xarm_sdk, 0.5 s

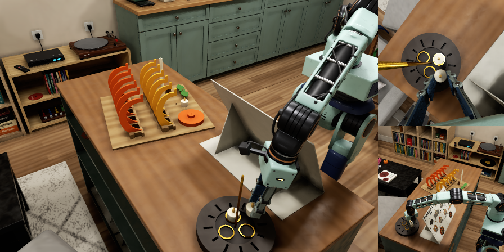R 664 235 94, 12 -13 -98, -61 -79 3, 33. Base. Camera 1099 568 716, -45 -68 -58, -83 55 0
arm.set_servo_cartesian([664.3, 235.5, 94.1, 178.4, -10.2, -37.1])
arm.set_gripper_position(202)
base.move(0.0, 0.0, 0.0)

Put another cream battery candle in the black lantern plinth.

arm.set_servo_cartesian([695.2, 255.1, 72.6, 180.4, -15.7, -29.4])
arm.set_gripper_position(2)
